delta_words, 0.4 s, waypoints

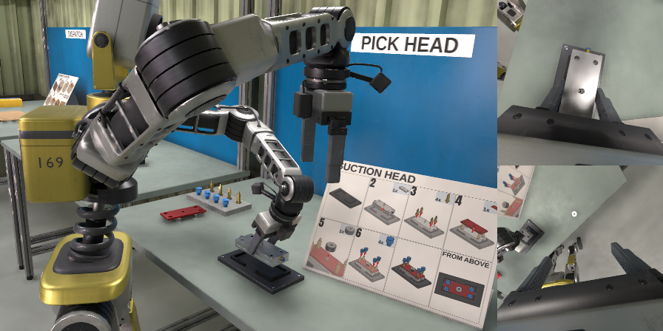R 119 186 684, 0 100 0, 19 0 -98, 110. L 50 494 1014, -33 86 38, 76 0 66, 56. Base. Camera 563, 1 27 96, 100 -3 0

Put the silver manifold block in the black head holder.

R right 0 L down 2 near 1 tipaway 0 close 10 B500500500
